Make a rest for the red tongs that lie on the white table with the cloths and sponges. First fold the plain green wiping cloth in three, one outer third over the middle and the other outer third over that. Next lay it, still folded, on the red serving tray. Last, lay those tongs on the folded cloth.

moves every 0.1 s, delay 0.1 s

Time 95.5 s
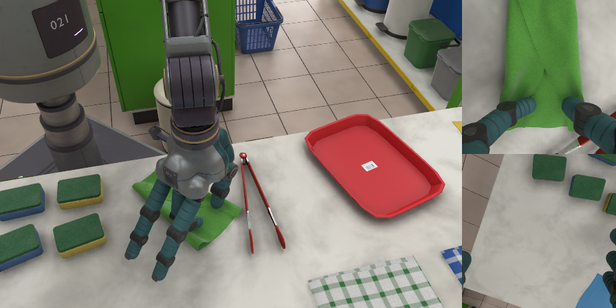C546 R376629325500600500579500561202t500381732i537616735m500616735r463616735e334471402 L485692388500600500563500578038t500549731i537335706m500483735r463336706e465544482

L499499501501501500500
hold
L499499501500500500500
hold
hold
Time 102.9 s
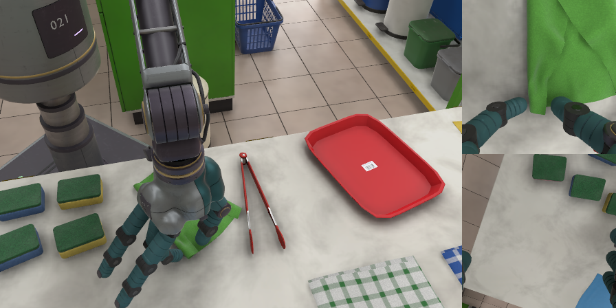C546 R376629325500600500579500561202t500381732i537616735m500616735r463616735e334471402 L479691369499600500580501560035t500533731i537336707m500470734r463336706e448564470

hold
hold
L498498503t500499500m500502500
L497498502t500493500m500508500
L497497501499500501500t500499500m500503499r500501501
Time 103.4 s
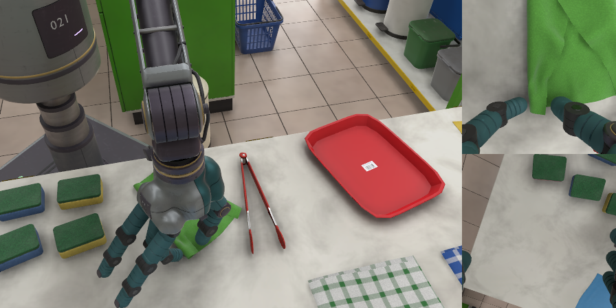C546 R376629325500600500579500561202t500381732i537616735m500616735r463616735e334471402 L479691369499600500580501560033t500532731i537336707m500471734r463336706e449564470

L496497500t500491497i500506505m500514495r500506506
L497497501t500497501i500499500m500503501r500499500
L496498501t500498501m500501502
Lt500499502i500498498m500499503r500498498
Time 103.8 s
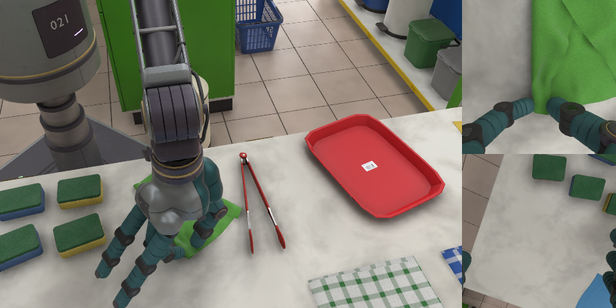C546 R376629325500600500579500561202t500381732i537616735m500616735r463616735e334471402 L478691368498600499580502560018t500526731i537336707m500479733r463337708e448564470

Lt500497499i500501501m500506498
Lt500488496i500504503m500519493r500504504
Lt500498499i500497497m500503499r500498498
Lt500501502m500493503
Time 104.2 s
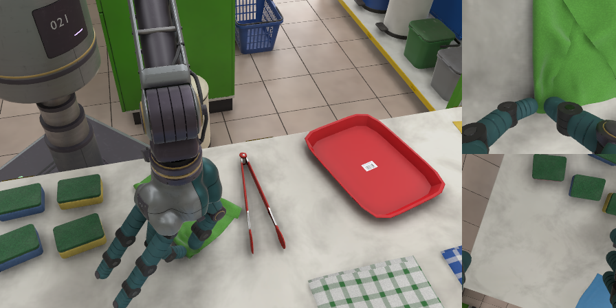C546 R376629325500600500579500561202t500381732i537616735m500616735r463616735e334471402 L478691368498600499580502560002t500520730i537340710m500490731r463340710e448564470

Lt500504502m500489504r500496496
Lr500498498
hold
L499497503t500505500m500495500
L500495503t500511500m500489500
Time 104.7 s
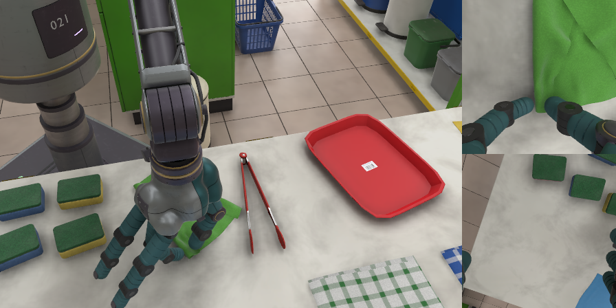C546 R376629325500600500579500561202t500381732i537616735m500616735r463616735e334471402 L478691368498600499580502560015t500523732i537336707m500480734r463336707e448564470

L501493504499500501500m500490500
L502492505
L502494506t500503500
L501497504
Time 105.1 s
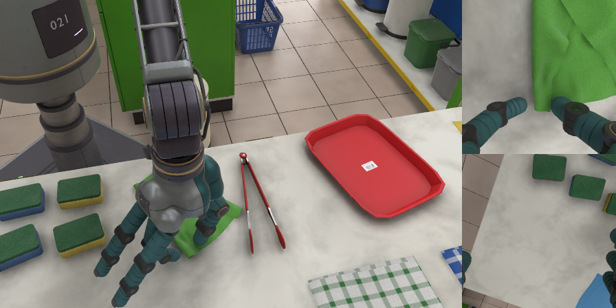C546 R376629325500600500579500561202t500381732i537616735m500616735r463616735e334471402 L478690369498600498580503560036t500533732i537336707m500469734r463336707e450562471

L501500503
L501502503499500501500
L500502504
hold
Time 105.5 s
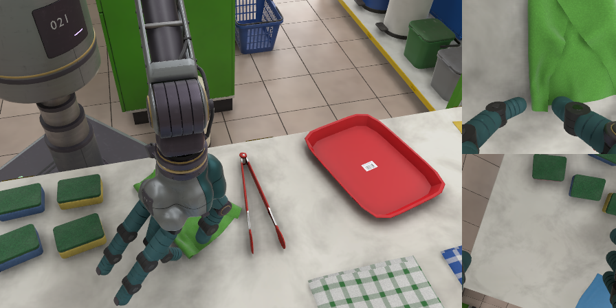C546 R376629325500600500579500561202t500381732i537616735m500616735r463616735e334471402 L479690369497600498580504560037t500534732i537336707m500469735r463336707e451562472

L499498502
hold
hold
L498498500
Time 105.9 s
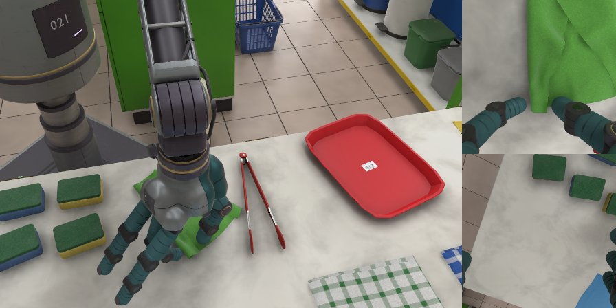C546 R376629325500600500579500561202t500381732i537616735m500616735r463616735e334471402 L479691370497600497580504560037t500534732i537336707m500469735r463336707e452562472

L496498498
L495497498
L494497499
L495496499
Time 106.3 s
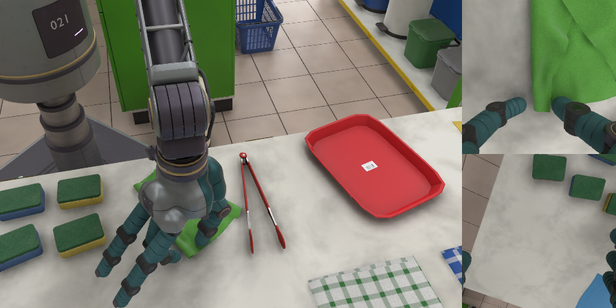C546 R376629325500600500579500561202t500381732i537616735m500616735r463616735e334471402 L478691368496600497580504560037t500534732i537336707m500469735r463336707e450564471

L495496500
L495495500
L495494500
L495494499
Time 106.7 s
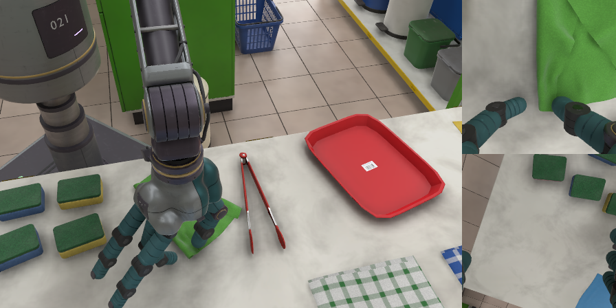C546 R376629325500600500579500561202t500381732i537616735m500616735r463616735e334471403 L477690367497600498580504560037t500534732i537336707m500469735r463336707e448564470

L495494500
L495495500
L495494499
L495495499
